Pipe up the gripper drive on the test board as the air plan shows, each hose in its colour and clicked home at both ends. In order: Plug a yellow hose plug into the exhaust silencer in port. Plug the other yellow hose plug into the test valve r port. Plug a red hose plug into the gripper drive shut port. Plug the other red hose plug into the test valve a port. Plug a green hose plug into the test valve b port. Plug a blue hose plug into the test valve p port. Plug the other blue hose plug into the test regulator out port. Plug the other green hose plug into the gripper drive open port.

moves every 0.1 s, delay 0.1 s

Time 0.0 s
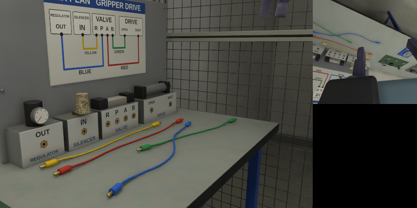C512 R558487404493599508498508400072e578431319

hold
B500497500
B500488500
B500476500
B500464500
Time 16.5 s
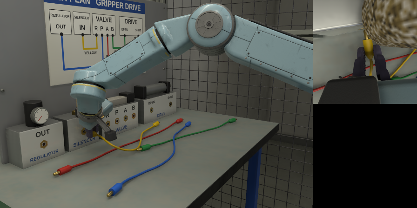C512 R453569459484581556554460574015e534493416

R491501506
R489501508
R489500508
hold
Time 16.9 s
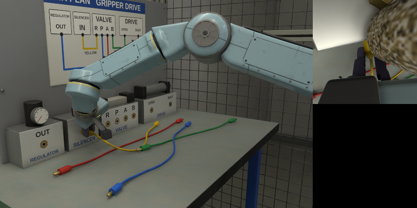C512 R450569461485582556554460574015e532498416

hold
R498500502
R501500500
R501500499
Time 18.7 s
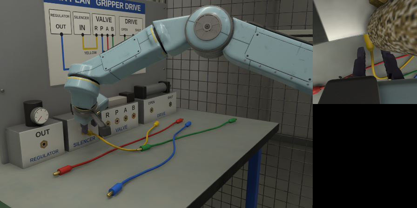C512 R451565458485582555557462573028e533494415

R524488506494516503500
R530490517494517504503
R534493526494517505500
R536496533495517505500e522485524
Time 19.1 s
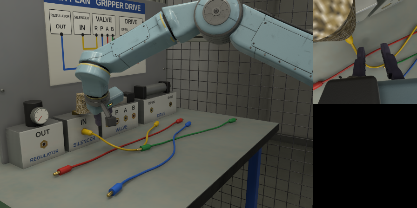C512 R462560463493586550575471559030e538486417

R536498537496516505500
R535500541496516505500
R534502541496515506500
R533504543497515506500
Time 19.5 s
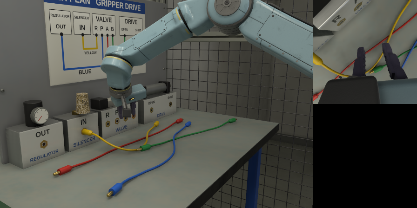C512 R477560479498589546590481540031e547481427

R532505543498515505500
R530508544498515506500
R527510544498516507500e516511527
R524511544498516507500
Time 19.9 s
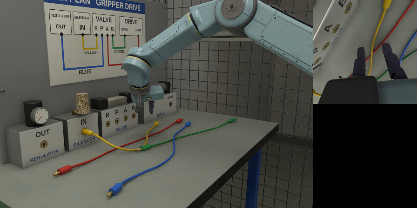C512 R491562498500590543598491519031e555481437

R521514541499516507500
R515512532500514506500
R508508521500510504500
R503505511500506502500
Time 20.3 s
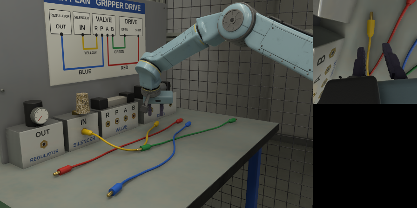C512 R499567514500591541600501497031e559488447

R501502504
R500501500
hold
hold
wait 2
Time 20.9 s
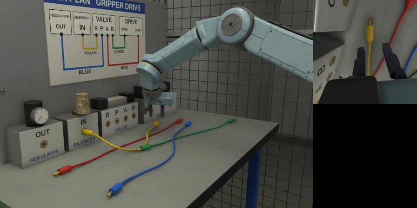C512 R499568516501591541600502494031e559491448

hold
R499500499
hold
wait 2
R501505504
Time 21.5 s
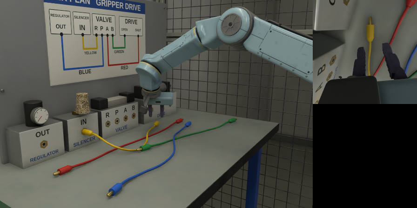C512 R499568516501591541600502494031e559491448

R500512509
R500519512
R500522511500499501500
R500518509
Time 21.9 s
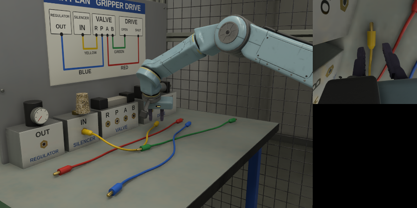C512 R499574519501591541600502494031e558496450

R500513507500500500469
R501507503
R503503501
hold
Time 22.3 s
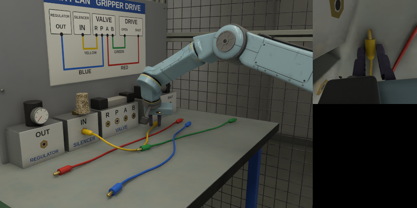C512 R499580521500591541600502494017e557501452

hold
hold
hold
hold
R500493499500499500500
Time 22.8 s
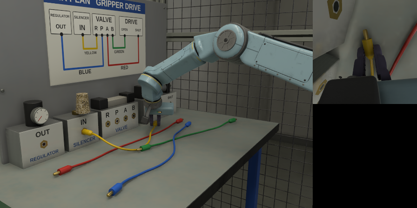C512 R500579522500591541600502494015e558501452

R499485498500498500500
R496476493500492500500
R493473486500486500500
R490471479500483500500
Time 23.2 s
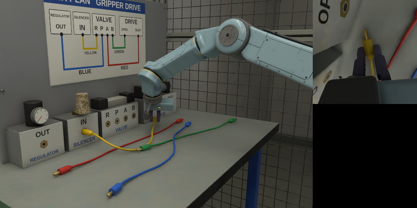C512 R499574520498591541600502500015e559496451

R487473473499482499500e511474493
R484477468499482499500
R483479466500482500500
R482482464500482500500
